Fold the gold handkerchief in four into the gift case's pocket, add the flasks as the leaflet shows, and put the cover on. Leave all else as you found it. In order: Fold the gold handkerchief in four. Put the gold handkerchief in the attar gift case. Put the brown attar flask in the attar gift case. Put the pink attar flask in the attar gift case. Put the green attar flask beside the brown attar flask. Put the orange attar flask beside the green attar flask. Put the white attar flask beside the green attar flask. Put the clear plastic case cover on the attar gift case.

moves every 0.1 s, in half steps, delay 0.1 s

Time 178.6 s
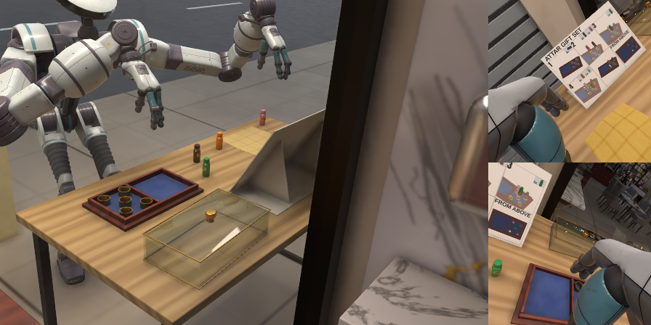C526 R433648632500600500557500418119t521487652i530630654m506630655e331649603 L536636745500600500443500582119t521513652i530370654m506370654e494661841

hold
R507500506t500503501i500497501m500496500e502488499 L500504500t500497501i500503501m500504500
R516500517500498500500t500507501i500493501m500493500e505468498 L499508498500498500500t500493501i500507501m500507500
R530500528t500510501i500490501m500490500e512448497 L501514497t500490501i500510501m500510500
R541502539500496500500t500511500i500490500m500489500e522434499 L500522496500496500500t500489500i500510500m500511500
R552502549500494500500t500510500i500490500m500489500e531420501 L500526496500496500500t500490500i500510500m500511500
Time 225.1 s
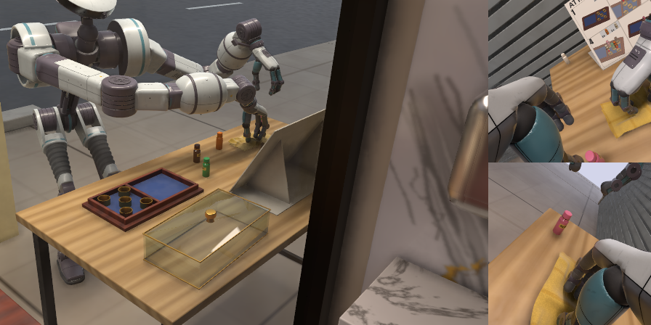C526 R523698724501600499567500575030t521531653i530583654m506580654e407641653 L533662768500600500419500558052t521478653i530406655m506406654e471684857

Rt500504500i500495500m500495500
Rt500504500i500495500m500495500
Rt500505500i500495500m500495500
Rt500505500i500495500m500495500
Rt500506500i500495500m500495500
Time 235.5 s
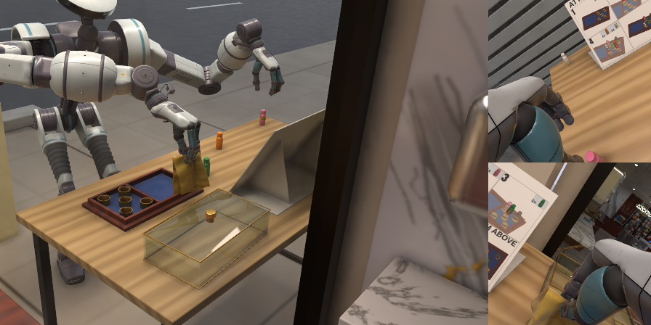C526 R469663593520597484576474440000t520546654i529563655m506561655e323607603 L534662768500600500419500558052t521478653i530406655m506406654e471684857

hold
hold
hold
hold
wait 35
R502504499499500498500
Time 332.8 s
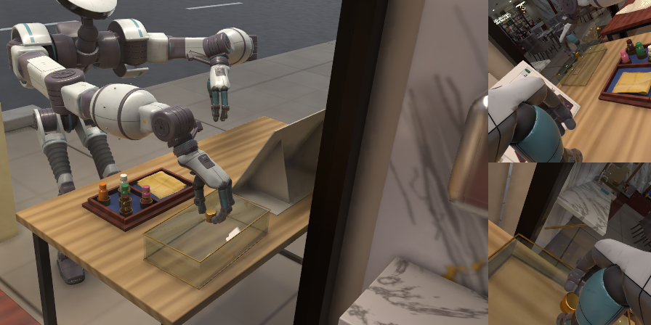C526 R488676539500600500582499442033t522530653i530584654m506583654e375629621 L486658672503599487476513596033t522469653i530416654m505416655e510631813

Rt500503500i500496500m500495500
Rt500504500i500496500m500495500
Rt500504500i500496500m500500499
Rt500504500i500496500m500501499
Rt500501500i500501500
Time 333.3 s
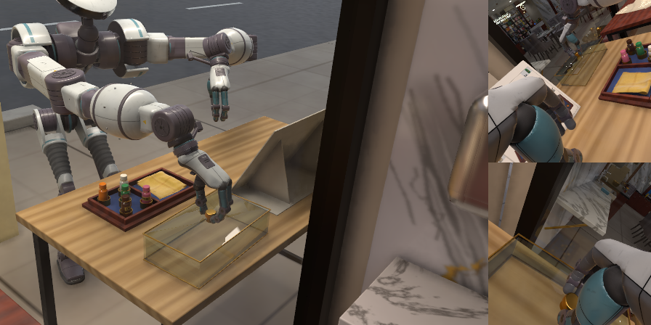C526 R489676539501600500582499442024t522535653i530579655m506579655e376629621 L486658672503599487476513596033t522469653i530416654m505416655e510631813

Rt500509498i500494498m500494499
Rt501518495i500488496m500491498
Rt502519494i500486495m500491497
Rt502519494i499486496m501491497
R500500500
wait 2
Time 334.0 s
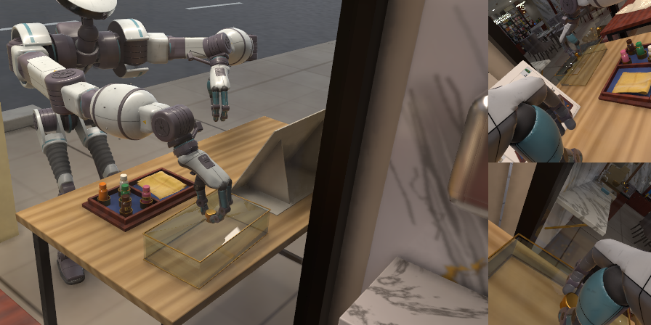C526 R489676539501600500582499442020t522537653i530577654m506578654e376629621 L486658672503599487476513596033t522469653i530416654m505416655e510631813

R498494501
R498488501
R498476501t502521494
R498462501t502524492i500485495m500490496
R497452503t502527491i500483494m500489496
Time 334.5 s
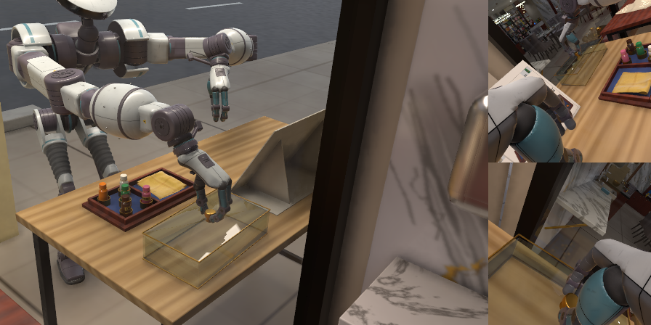C526 R488674539500600500582500442020t522537653i530577654m506578655e375627621 L486658671503599487476513596033t522469653i530416654m505416655e510631813

R496448506t502528490i500482493m501489495
R492450508t503529490i499481493m501488495
R491452509
R487456510e474476485
R484458514e468476481
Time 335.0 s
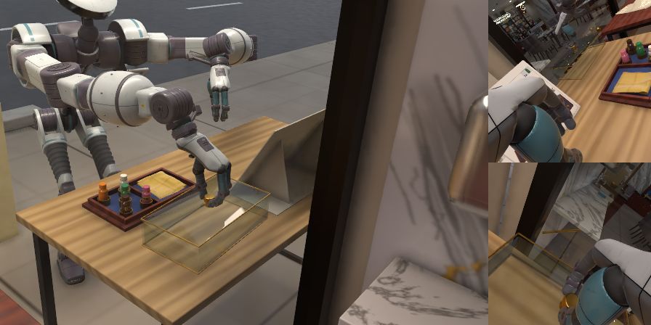C526 R487663540501600500582499442019t522537653i530576654m505577655e371622618 L486658672503599487476513596033t522469653i530416654m505416655e510631813

R480460515e462480479
R480464520500502500500e459484477
R477464521e455482476 Le500498500
R472470526e452486475
R472468526e451484478
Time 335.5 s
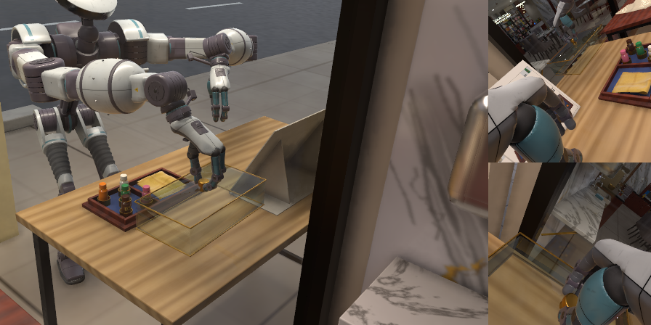C526 R482655545500600499581499441019t522537653i530576654m505577655e359617612 L487658672503599487476513596033t522469653i530416654m505416655e510630813

R472478526503502501500e458490484
R477482523e464490488
R481484522e465492489
R484490518e474496490 Le498500501
R487488510500500500500
